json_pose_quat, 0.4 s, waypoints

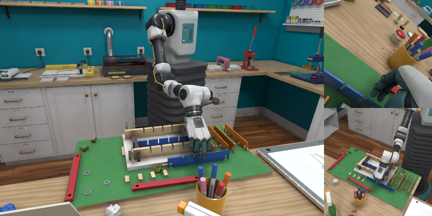R 593 -362 63, -1 0 -100, 94 -34 -1, 15, tips 15 31 125, 24 62 126, 6 62 125, -10 40 66, -21 39 59. Base. Camera 1050 -858 522, -76 52 -39, 56 83 2
{"arm": {"position": [0.593, -0.362, 0.063], "rotation": [0.002, -0.820, -0.573, 0.003], "gripper": 0.015, "thumb": [0.015, 0.031, 0.125], "index": [0.024, 0.062, 0.126], "middle": [0.006, 0.062, 0.125], "ring": [-0.010, 0.040, 0.066], "little": [-0.021, 0.039, 0.059]}, "base": [0.000, 0.000, 0.000]}

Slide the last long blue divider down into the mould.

{"arm": {"position": [0.592, -0.361, 0.047], "rotation": [0.001, -0.820, -0.573, 0.003], "index": [0.024, 0.061, 0.126]}}
